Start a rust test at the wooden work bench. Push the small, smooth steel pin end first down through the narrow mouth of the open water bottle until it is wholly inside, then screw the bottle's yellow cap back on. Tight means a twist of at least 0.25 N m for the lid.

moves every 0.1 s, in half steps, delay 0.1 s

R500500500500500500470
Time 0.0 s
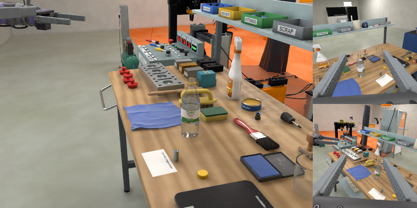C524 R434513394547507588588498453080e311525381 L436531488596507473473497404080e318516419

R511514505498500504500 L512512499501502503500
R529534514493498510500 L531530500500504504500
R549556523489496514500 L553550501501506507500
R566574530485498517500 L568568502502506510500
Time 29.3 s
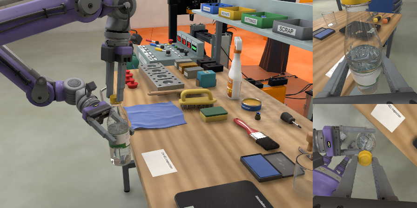C524 R470578434489599488576500435030e392529384 L475607431570534437433500426059e360519452

hold
hold
hold
hold
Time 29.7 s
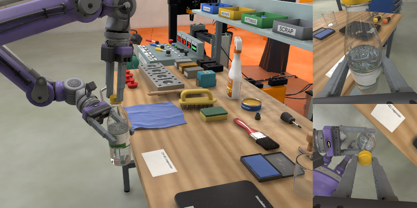C524 R470578434489599488576500435030e392529384 L475607431570534437433500426059e360519452

hold
hold
hold
hold
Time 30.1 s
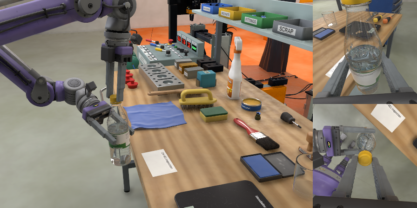C524 R470578434489599488576500435030e392529384 L475607431570534437433500426059e360519452

hold
hold
hold
hold
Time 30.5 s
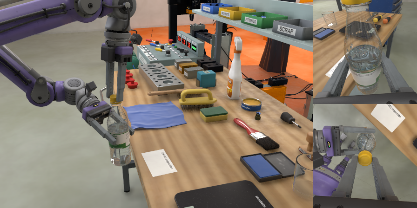C524 R470578434489599488576500435030e392529384 L475607431570534437433500426059e360519452

hold
hold
hold
hold
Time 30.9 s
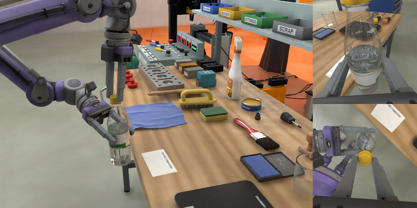C524 R470578434489599488576500435030e392529384 L475607431570535437433500426059e360519452

hold
hold
hold
hold
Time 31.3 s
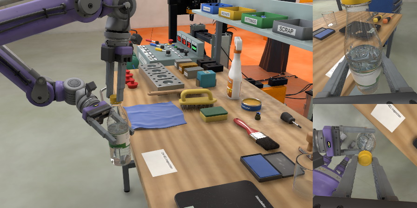C524 R470578434489599488576500435030e392529384 L475607431570535437433500426059e360519452

hold
hold
hold
hold
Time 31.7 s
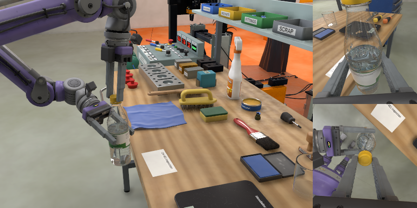C524 R470578434489599488576500435030e392529384 L475607431570534437433500426059e360519452

hold
hold
hold
hold
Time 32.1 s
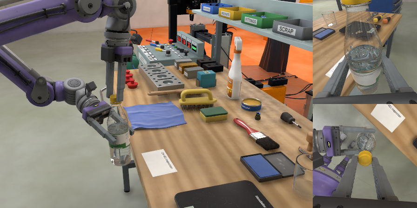C524 R470578434489599488576500435030e392529384 L475607431570534437433500426059e360519452

hold
hold
hold
hold
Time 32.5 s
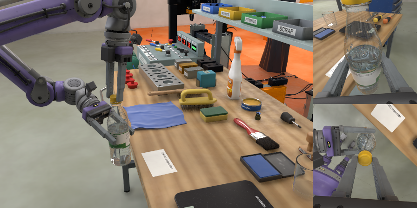C524 R470578434489599488576500435030e392529384 L475607431570535437433500426059e360519452

hold
hold
hold
hold
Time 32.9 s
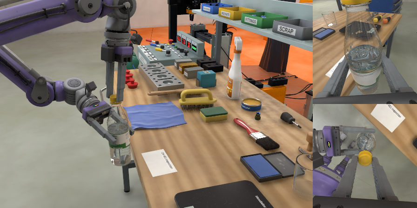C524 R470578434489599488576500435030e392529384 L475607431570534437433500426059e360519452

hold
hold
hold
hold
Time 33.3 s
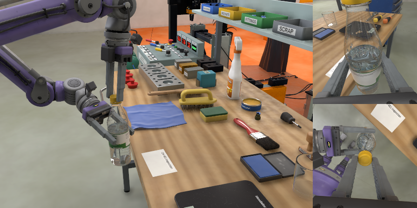C524 R470578434489599488576500435030e392529384 L475607431570534437433500426059e360519452

hold
hold
hold
hold
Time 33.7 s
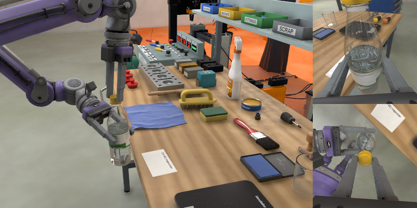C524 R470578434489599488576500435030e392529384 L475607431570535437433500426059e360519452

hold
hold
hold
hold
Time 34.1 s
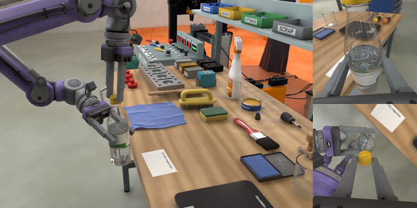C524 R470578434489599488576500435030e392529384 L475607431570535437433500426059e360519452

hold
hold
hold
hold
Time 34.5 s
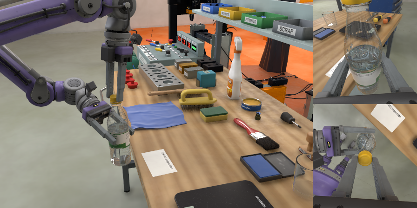C524 R470578434489599488576500435030e392529384 L475607431570535437433500426059e360519452

hold
hold
hold
hold
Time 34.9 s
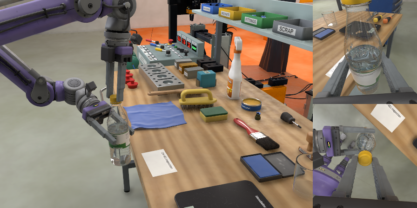C524 R470578434489599488576500435030e392529384 L475607431570535437433500426059e360519452

hold
hold
hold
hold
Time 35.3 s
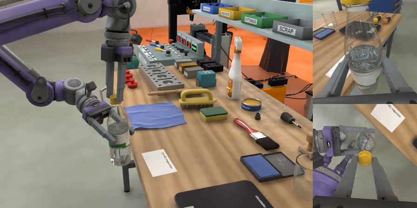C524 R470578434489599488576500435030e392529384 L475607431570535437433500426059e360519452

hold
hold
hold
hold
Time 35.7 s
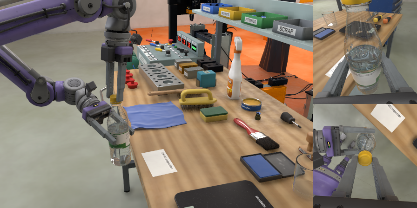C524 R470578434489599488576500435030e392529384 L475607431570535437433500426059e360519452

hold
hold
hold
hold
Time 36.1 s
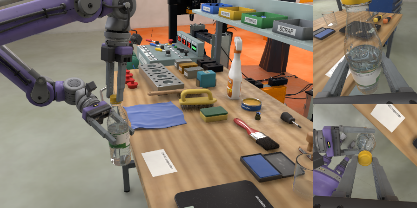C524 R470578434489599488576500435030e392529384 L475607431570535437433500426059e360519452

hold
hold
R500504500500504500530
hold
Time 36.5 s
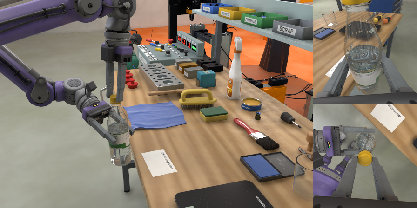C524 R470578434489599488576500435034e392529384 L475606431570534437433500425059e360519452

hold
hold
hold
R499492497
